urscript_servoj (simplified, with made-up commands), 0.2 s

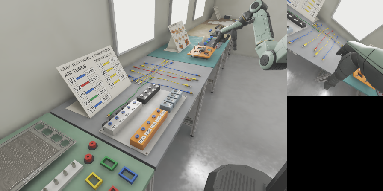R joints 59 25 109 33 -109 -41, 452 -389 1095, 0 0 -100, 100 0 0, 81, tips 20 -13 147, 20 121 150, 8 52 90, -13 48 80. Torso joints 755. Base. Camera 330 808 1410, 45 -70 -55, -85 -53 -2
servoj([1.0242, 0.4324, 1.9028, 0.5753, -1.9035, -0.7110])
rq_move(77)
set_thumb([0.020, -0.013, 0.147])
set_index([0.020, 0.121, 0.150])
set_middle([0.008, 0.052, 0.090])
set_ring([-0.013, 0.048, 0.080])
set_torso([0.755])
set_base([0.000, 0.000, 0.0000])

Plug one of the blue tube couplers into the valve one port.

servoj([1.0228, 0.4405, 1.9047, 0.5763, -1.9120, -0.7042])
set_thumb([0.019, -0.013, 0.148])
set_index([0.020, 0.125, 0.148])
set_middle([0.008, 0.053, 0.090])
set_ring([-0.013, 0.048, 0.081])
set_torso([0.743])
set_base([0.000, 0.000, 0.0001])
